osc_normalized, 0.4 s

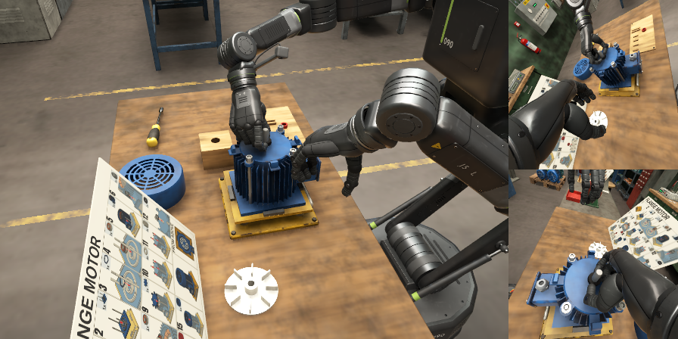R 554 58 183, -32 12 -94, 34 94 0, 13, tips 17 28 106, 17 67 107, 6 44 67, -10 42 60, -22 40 54. L 497 289 263, 0 0 -100, -57 82 0, 59, tips 15 -10 125, 21 -84 126, 4 -84 125, -13 -85 122, -28 -87 109. Base. Camera 720 755 702, -15 -76 -64, -98 20 -1

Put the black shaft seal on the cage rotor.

[0.000, 0.000, 0.000, 0.000, 0.000, 0.000, 1.00, 0.000, 0.019, -0.004, 0.002, -0.023, -0.002, 0.000, 0.000, -0.021, 0.000, 0.006, -0.022, 0.004, 0.006, -0.012, 0.000, 0.000, 0.000, 0.000, 0.000, 0.000, -0.24, 0.000, 0.000, 0.000, 0.000, 0.000, 0.000, 0.000, 0.000, 0.000, 0.000, 0.000, 0.000, 0.000, 0.000, 0.000, 0.000, 0.000, 0.000]
